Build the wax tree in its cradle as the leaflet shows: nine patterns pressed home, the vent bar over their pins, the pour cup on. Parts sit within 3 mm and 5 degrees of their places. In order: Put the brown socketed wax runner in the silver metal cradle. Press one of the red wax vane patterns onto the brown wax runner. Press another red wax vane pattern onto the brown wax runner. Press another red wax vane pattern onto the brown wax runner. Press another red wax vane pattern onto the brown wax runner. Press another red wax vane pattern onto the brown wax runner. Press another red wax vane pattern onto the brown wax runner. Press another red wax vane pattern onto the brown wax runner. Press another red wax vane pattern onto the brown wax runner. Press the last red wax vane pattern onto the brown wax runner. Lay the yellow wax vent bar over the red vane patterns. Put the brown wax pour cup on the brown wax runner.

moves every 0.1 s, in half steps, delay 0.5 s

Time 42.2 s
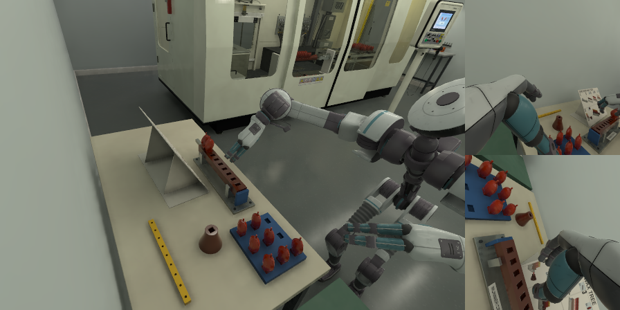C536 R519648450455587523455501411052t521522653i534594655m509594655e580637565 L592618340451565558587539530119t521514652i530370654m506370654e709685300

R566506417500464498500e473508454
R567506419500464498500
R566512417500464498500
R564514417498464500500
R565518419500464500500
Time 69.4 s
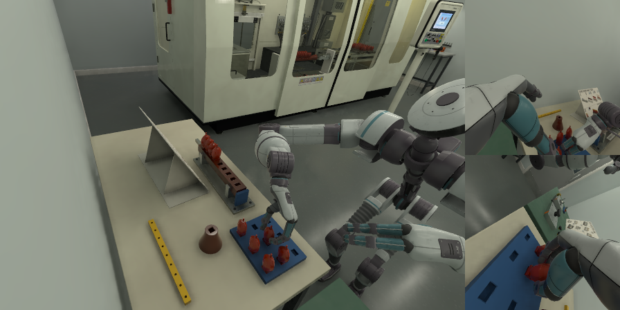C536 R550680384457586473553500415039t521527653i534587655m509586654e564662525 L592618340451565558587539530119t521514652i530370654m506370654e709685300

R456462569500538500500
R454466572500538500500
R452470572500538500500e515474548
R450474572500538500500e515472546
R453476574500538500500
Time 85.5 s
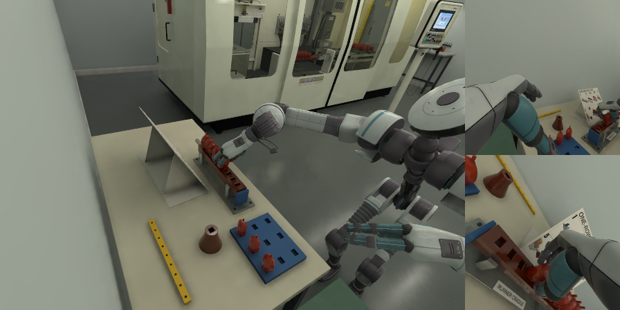C536 R507665461475588541414500449038t520528653i534586655m509586654e576647558 L592618340451565558587539530119t521514652i530370654m506370654e709685300

R498522500
R498514500
R498504500
R498496500
R498490500
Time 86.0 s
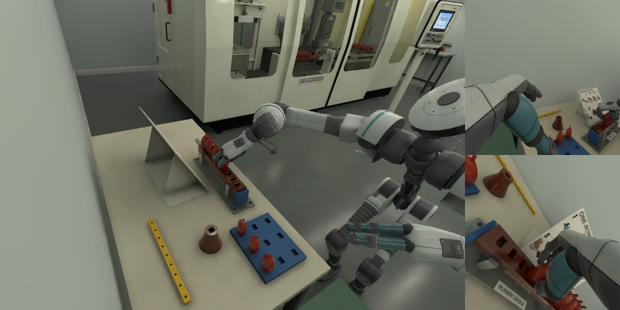C536 R507666461475588541414499449036t518529652i534585655m508586654e576647558 L593618340451565558587539530119t521514652i530370654m506370654e709685300

R500490500
hold
hold
R502496500t502520496i499490498m500491497
R502502498t499500500i500499500m500499500
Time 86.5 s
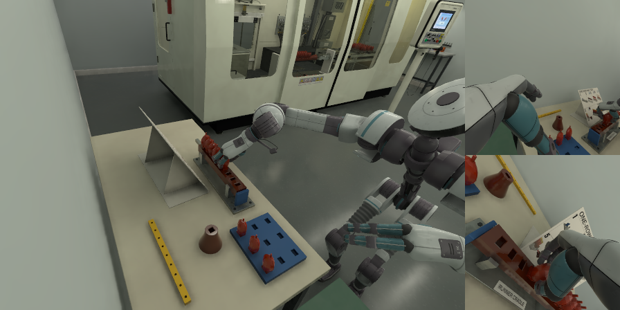C536 R507665461476588541414500449036t519528653i534585655m508585654e576647558 L592618340451565558587539530119t521514652i530370654m506370654e709685300

Rt500499500i500501500m500501500
hold
R500500500t500500499i499501500m500501500
R502498498i499501500m500501500
R505484491t500496500i500505500m500505500e493490491
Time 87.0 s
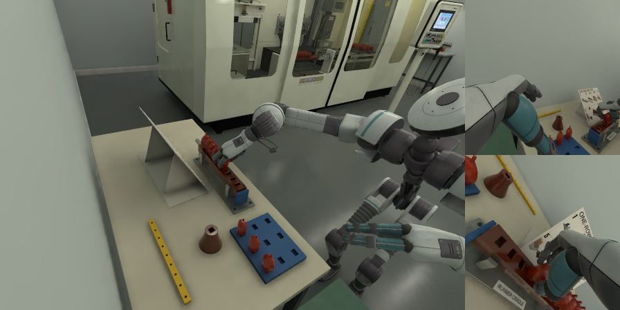C536 R507665461475588541414500448038t520527653i535585655m508585654e576647558 L592618340451565558587539530119t521514652i530370654m506370654e709685300

R510466484t501494500i500508499m500508499
R515452478t502496501i500506500m501507500
R516452475500498500500t502499501m501503500
R513460482500488502500
R510474486500476500500t500502500m500499500
R508486489500468500500
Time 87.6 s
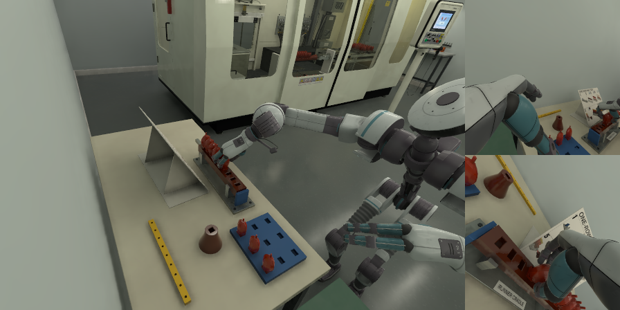C536 R507663460476588541414500449046t519524653i534589655m508590655e574645556 L592618340451565558587539530119t521514652i530370654m506370654e709685300

R510492484500462500500
R511496478500460500500
R510500474500460500500
R512502470500460500500
R511502468498460500500
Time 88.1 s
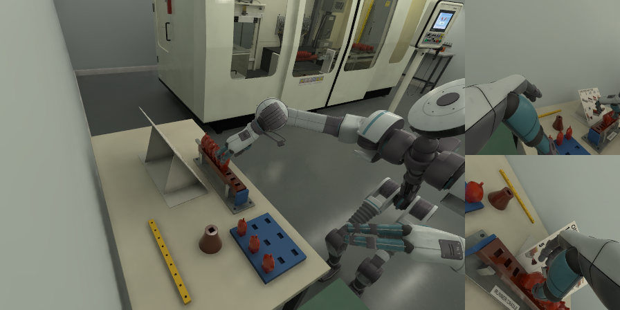C536 R511653455471588538421500439052t521522653i534594655m509594654e573644555 L592618339451565559587539530119t521514652i530370654m506370654e709685300

R513500464498460500500
R512502460500462500500e500498502
R513504453500462500500
R515504449500460500500
R516504445498460500500
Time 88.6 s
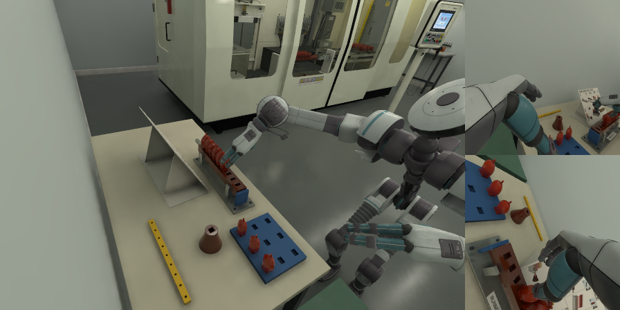C536 R513652448459587526447500415051t521522653i534594655m509594654e576644559 L592618339451565559587539530119t521514652i530370654m506370654e709685300

R516504443498460500500
R517506439500460500500
R518508434500460500500
R520512430500462500500
R521518426500462500500
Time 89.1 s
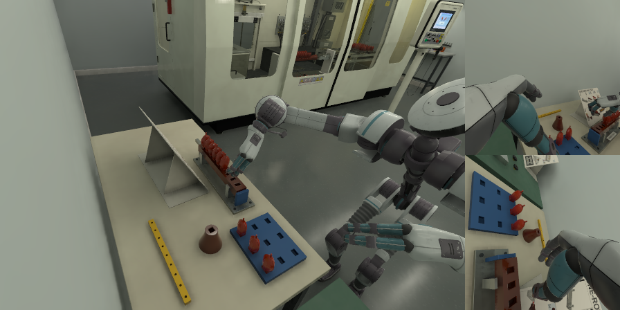C536 R516653435452587510480500402051t521522653i534594655m509594654e574645556 L592618339451565558587539530119t521514652i530370654m506370654e709685300

R521526424500462500500e478522447
R520534422500460500500e479524444
R522542422500462500500e481528440
R521548426500466500500e483530440
R516544443500474500500
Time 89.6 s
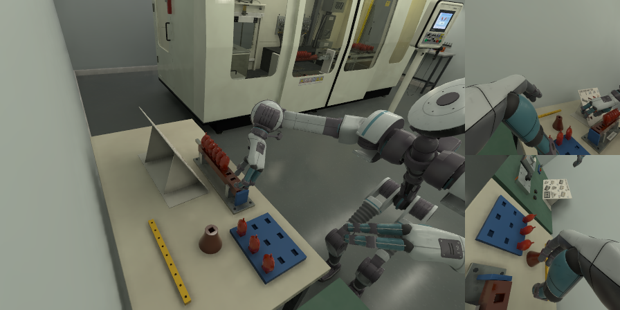C536 R521655418451587492516500401051t521522653i534594655m509594654e568650544 L592618340451565558587539530119t521514652i530370654m506370654e709685300

R510532462500484500500
R505516483498492500500
R503504495
hold
hold
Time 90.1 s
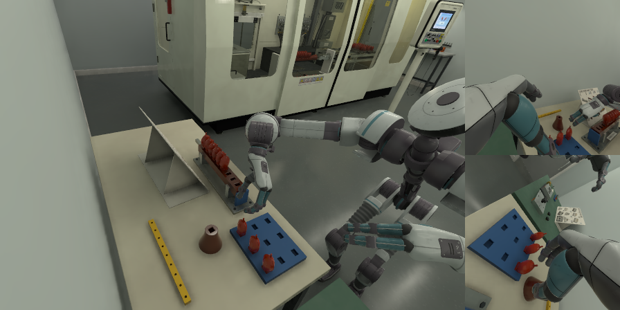C536 R527665397456587477547501412051t521522653i534594655m509594654e564657530 L592618339451565558587539530119t521514652i530370654m506370654e709685300

R495522497
R493542495
R491556495500502498500
R490556498
R493550497
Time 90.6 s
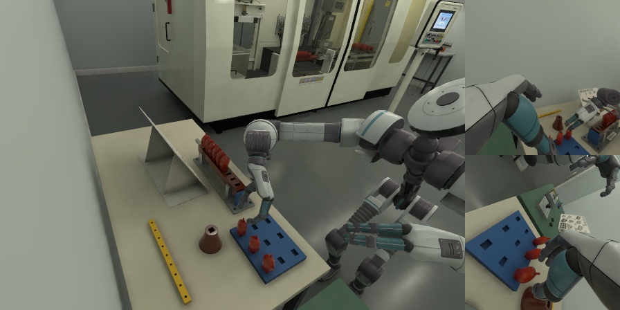C536 R528668394457586474552500415051t521522653i534594655m509594654e564658528 L592618340451565558587539530119t521514652i530370654m506370654e709685300

R497536496t500502500i500497500m500498500
R500518498t500505500i500494500m500495500
R500506498i500494500m500495500
R502500498t500504500i500494500m500495500
R502500498t500504500i500494500m500495500
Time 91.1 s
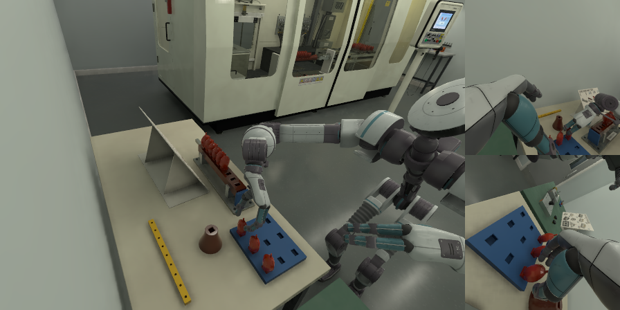C536 R526680393458587474551500414051t521522653i534594655m509594654e565664529 L592618340451565558587539530119t521514652i530370654m506370654e709685300

Rt500499500i500499500m500495500
Rt500503499i499498499m500499499
Rt501508499i499496499m500498499
Rt501512498i499495499m500497499
R500498500t501509498m500497499
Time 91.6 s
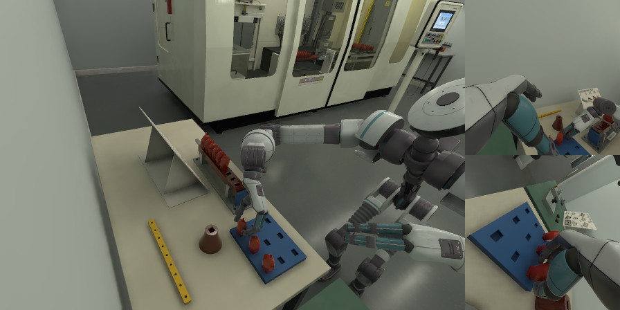C536 R526683392458587474551500414041t521526653i534587655m509588655e565665529 L592618340451565558587539530119t521514652i530370654m506370654e709685300

R500486500t501509499i500494499m500496499
R500474500
R500468502500504500500t500509499e494480499
R499466506502510500500t501510498m500496499
R491460522500520500500t501511498i499494499m500495499
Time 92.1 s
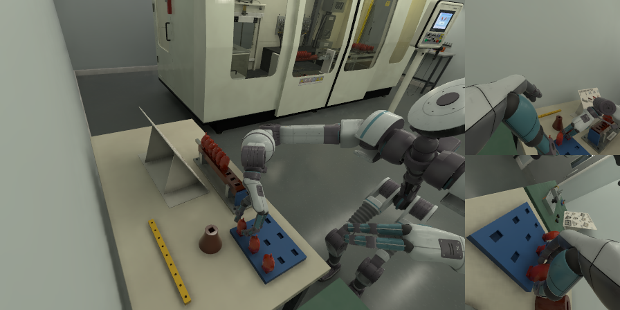C536 R526683392458587474551500414039t521527653i534586655m509587654e565665528 L592618340451565558587539530119t521514652i530370654m506370654e709685300

R484454539500530500500t501512498i499493499
R478454556500534500500
R474456567500536500500
R472460571500538500500m500495498
R472466569500538502500
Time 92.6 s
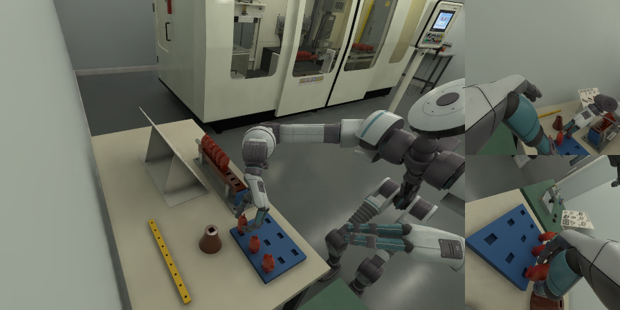C536 R526676393456587477547500412038t521528653i534586655m509587654e564660529 L592618339451565558587539530119t521514652i530370654m506370654e709685300

R474470567500536502500
R475472564500536500500
R479476560500538500500e513478534
R480480554500538500500e510478527
R483482549500538500500
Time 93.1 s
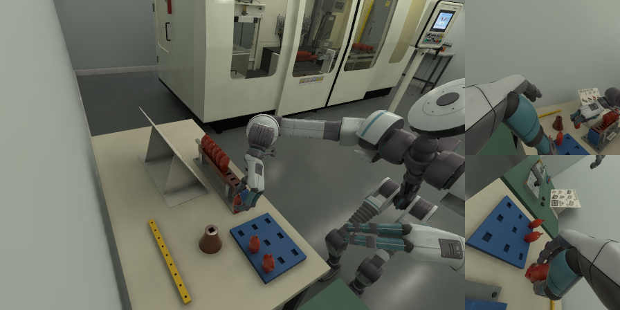C536 R519665409451587492516500401038t521528653i535586655m509587654e568654541 L592618340451565559587539530119t521514652i530370654m506370654e709685300

R485484545500536500500
R486486543500536502500
R488488538500538502500
R491490534502538500500
R493494531502538500500
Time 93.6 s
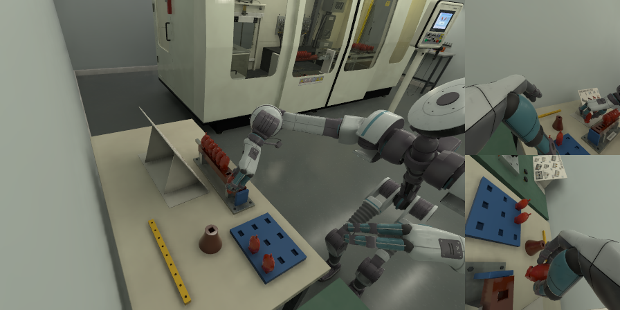C536 R513659426451587508483500402038t521528653i535586655m509587654e571649549 L592618340451565559587539530119t521514652i530370654m506370654e709685300

R492496529502538500500
R492496528500536500500
R492494528500536500500
R492496528502536500500e489492481
R492496526502536500500
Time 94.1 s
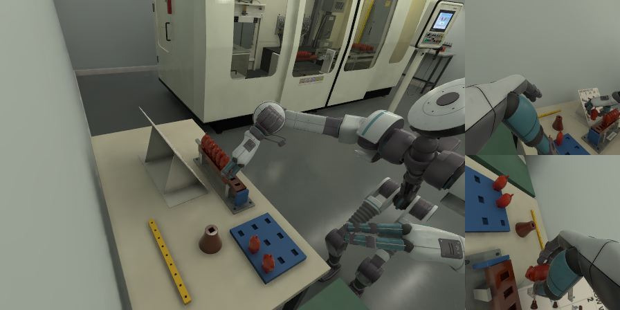C536 R510655437457587524451500413038t521528653i535586655m509587654e571647550 L592618340451565558587539530119t521514652i530370654m506370654e709685300

R491498524502532502500
R493498519502526502500
R494500515502518500500
Rt502512498i498493498
R500500500500502500500
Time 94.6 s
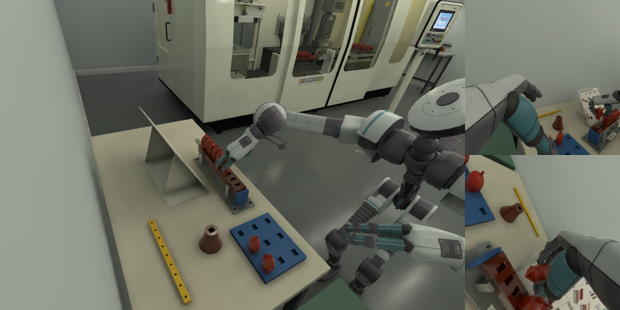C536 R508655446467587537425500434038t521528653i535586655m509587654e569646546 L592618340451565558587539530119t521514652i530370654m506370654e709685300

hold
hold
R509512509500500500500
R519524515498502498500
R521532521496502499500
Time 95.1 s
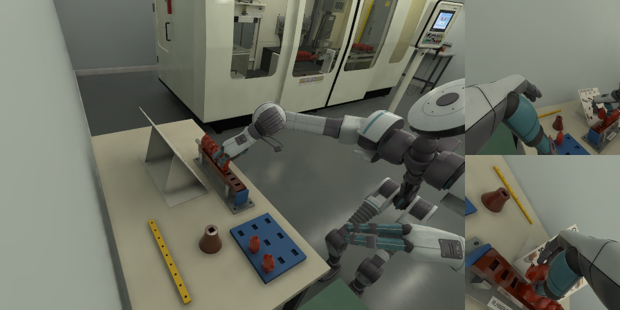C536 R507654450474587542415500448038t521528653i534586655m509586654e568647544 L592618340451565558587539530119t521514652i530370654m506370654e709685300

R519532517496502499500
R512530510498502498500
R505526503
R502522500
R500518500
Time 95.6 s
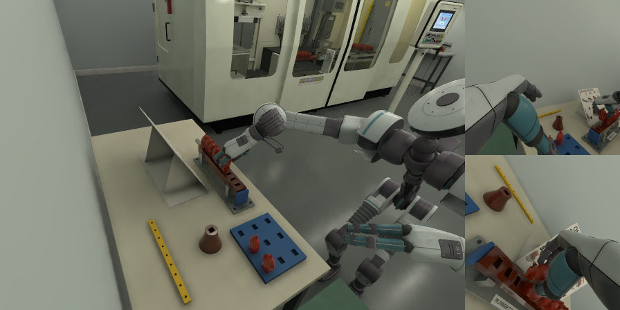C536 R510658451474587542414499449038t522528653i534586655m509586654e570647549 L592618339451565559587539530119t521514652i530370654m506370654e709685300

R500510500
hold
hold
R498506500
Rt503516496i499491498m499494498
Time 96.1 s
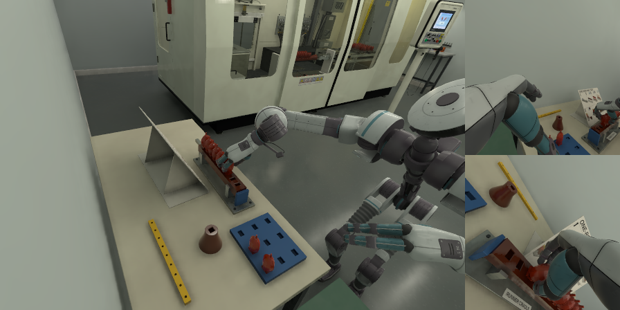C536 R512665453475588541414499449038t521528653i534586655m509586654e572649552 L592618339451565558587539530119t521514652i530370654m506370654e709685300

R498510500t504528492i498486496m499488496
R498514500t505538487i498480494m499483494
R498518500
R498522500t506537488m500483494
R498524500m500482494
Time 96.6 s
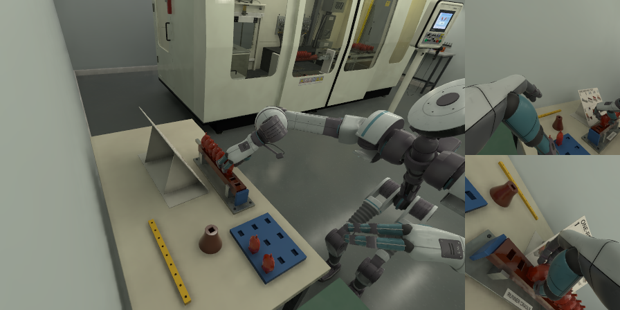C536 R512665453475588540414499449038t521528653i534586655m509586654e572649552 L592618340451565558587539530119t521514652i530370654m506370654e709685300

R496526501t506537488
hold
hold
R496516501
R496506501e501492504
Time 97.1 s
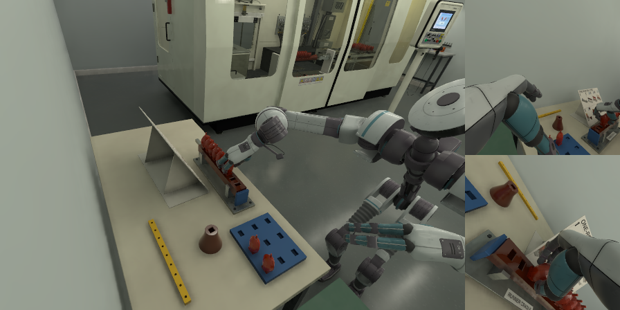C536 R512665453475588540414498450035t519529653i534584654m508586654e572650552 L593618340451565558587539530119t521514652i530370654m506370654e709685300

R496498501
R496492501
R498490500
hold
hold
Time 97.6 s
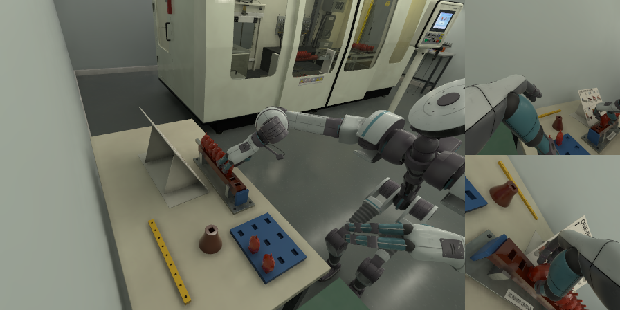C536 R512665453475588540414498450035t520529653i535584654m508586654e572649552 L593618340451565558587539530119t521514652i530370654m506370654e709685300

hold
R500498500t501520495i498491498m500491497
R500504500t499500500i500499500m500499500
Rt500499500i500501500m500501500
hold
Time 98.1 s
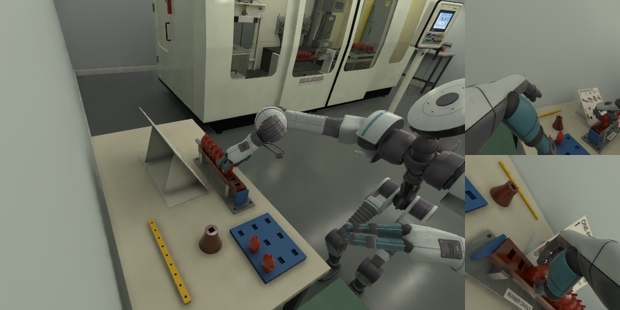C536 R512665453476588541414499449035t521529653i535584654m509586654e572648552 L592618340451565558587539530119t521514652i530370654m506370654e709685300

Rt500501500i500501500m500501500
R500498500t500500499i500501500m500501500
R505484491t500496500i500505500m500505500
R509466482t500494500i499509500m500508500
R514454476t500495500i499507500m500506500
R516452475500498500500t500499500i499503500m500502500
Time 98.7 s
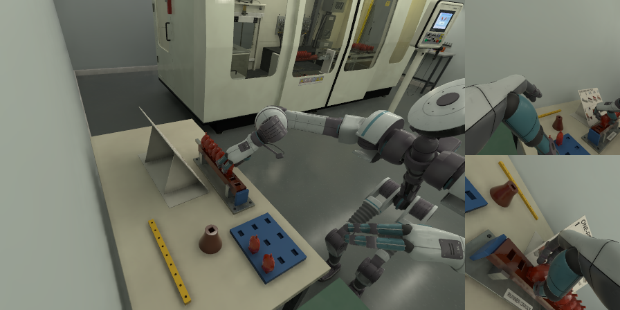C536 R512665453475588540414499449040t521526653i535586655m509587654e572649552 L592618340451565558587539530119t521514652i530370654m506370654e709685300

R515460478500486500500i499500500
R513472480500474500500
R513482480500466500500
R514488474500464502500
R515492465500462502500e506494511
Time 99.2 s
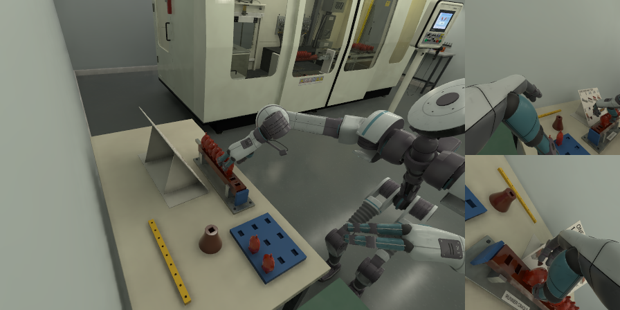C536 R514656449475588540414499449053t521521653i534594655m509595654e569647546 L592618339451565558587539530119t521514652i530370654m506370654e709685300

R518496459500460500500e503494506
R517498453500460500500e500500502
R519502451500460500500
R520502446500460500500
R522504442500460500500
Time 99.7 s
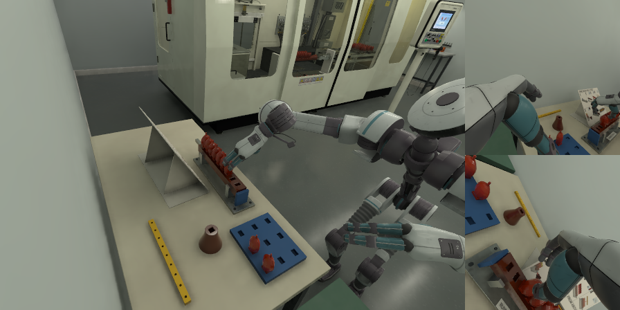C536 R518651442464588532432499426052t521522653i534594655m509594654e570646548 L592618340451565558587539530119t521514652i530370654m506370654e709685300

R521506438500460500500
R521506436500460500500
R520506434500460500500
R522508434500462500500
R524510430498462500500e486508464
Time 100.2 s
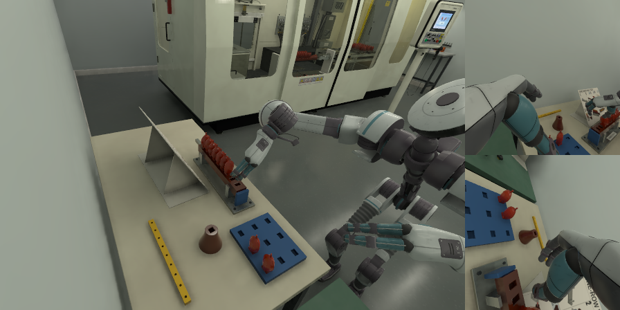C536 R522651428454587518463499407052t521522653i534594655m509594654e568647545 L592618340451565558587539530119t521514652i530370654m506370654e709685300

R524510430498460500500e488512459
R521512428500460500500e485512454
R523516428500460500500e486518448
R523524426500460500500e486520446
R523530424500462500500
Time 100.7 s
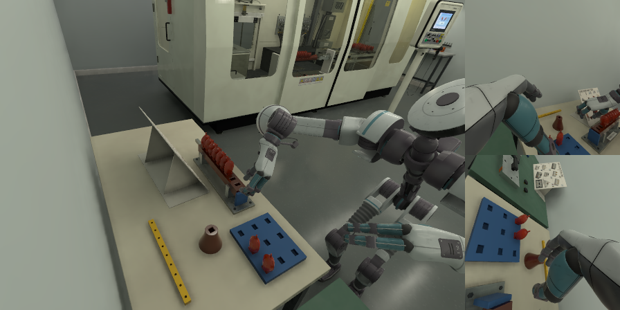C536 R528653409450587501497500400052t521522653i534594655m509594654e565651536 L592618340451565558587539530119t521514652i530370654m506370654e709685300

R523542428500464500500
R522548432500466500500
R516546449500474500500
R511536466500482500500
R504518485
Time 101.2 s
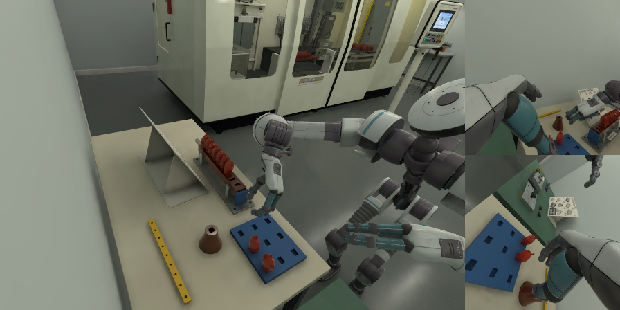C536 R534658389453587484533500406052t521522653i534594655m509594654e561655523 L592618340451565558587539530119t521514652i530370654m506370654e709685300

R501506496
hold
hold
R497522496
R493544495
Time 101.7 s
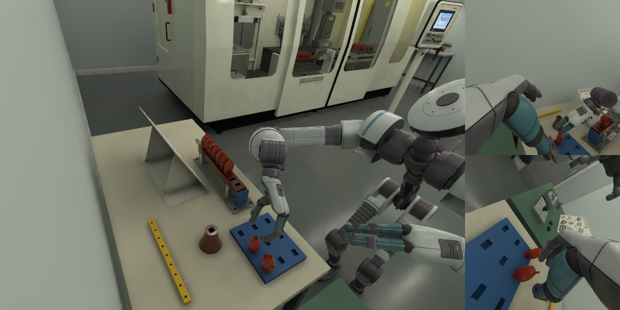C536 R538668377457587475552501414052t521522653i534594655m509594654e560661513 L592618339451565558587539530119t521514652i530370654m506370654e709685300

R493558495498500500500
R491556495498502500500
R495548497
R497536496t501502500i500498500m500499500e505508505
R499520496t501505500i500495500m500495500
Ri500495500
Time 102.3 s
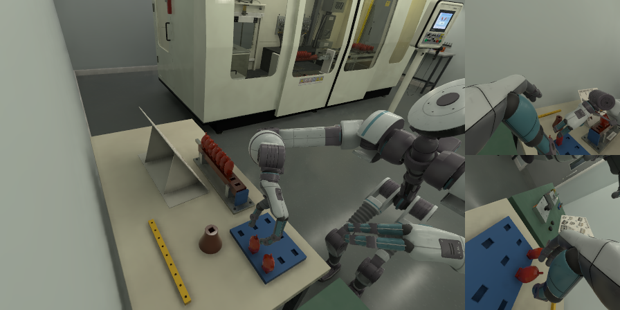C536 R537674376457587475552500414052t521522653i534594655m509594654e561665514 L592618339451565558587539530119t521514652i530370654m506370654e709685300

R502500498t500504500i500495500m500495500
R502500498t500504500i500495500m500495500
Rt500499500i500495500m500495500
Rt499500500i500499500m501500500
Rt500505499i500499499m500499499
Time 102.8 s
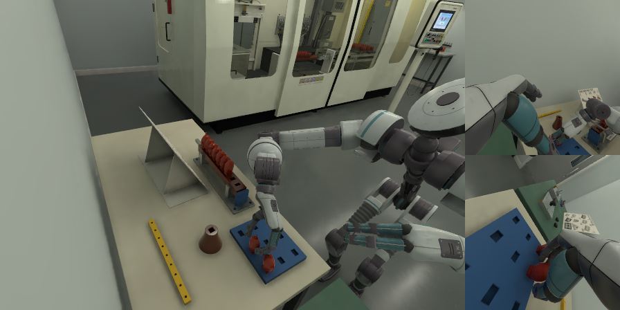C536 R536683375457587474551500414046t522525653i534591655m509591654e563667515 L592618340451565558587539530119t521514652i530370654m506370654e709685300

R500500500t501511498i499497499m500498499
R500498500t501513498i499495499m500495499
R500486500
R500472500i499493499m500494498
R500460500500502500500
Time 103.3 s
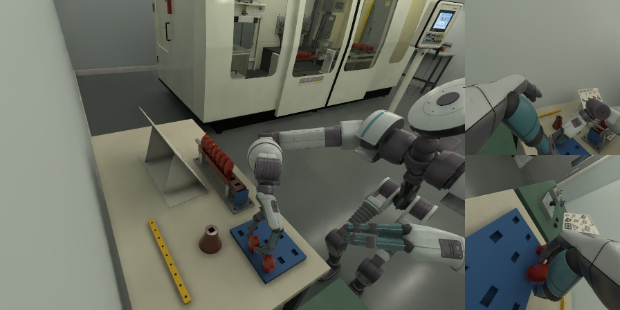C536 R537683375457587474551500414041t521525653i534587655m509587655e563667515 L592618340451565558587539530119t521514652i530370654m506370654e709685300

R500450502500508500500t501511498
R497428509500516500500
R495408517500522500500
R492398528500528500500
R489398536500532500500e489444510
